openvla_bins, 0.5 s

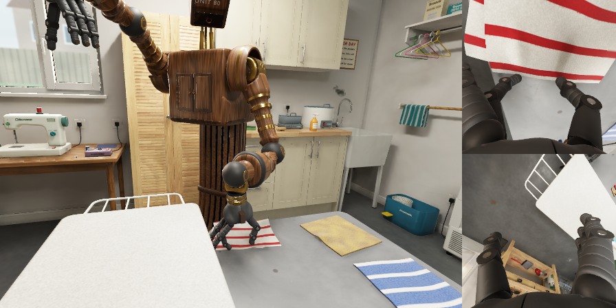R -400 -275 578, -3 97 24, 88 14 -45, 126, tips 0 -75 145, 23 74 147, 0 74 147, -23 74 147. L 30 283 755, 8 96 27, 97 -14 22, 58, tips 0 38 145, 23 -103 129, 0 -38 147, -23 -102 129. Camera 1220, 3 -97 -24

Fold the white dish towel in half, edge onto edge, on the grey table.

128 128 128 128 128 128 255 128 128 128 128 128 128 128 128 128 128 128 128 128 129 128 127 129 128 118 128 128 128 128 128 128 128 128 128 128 128 128
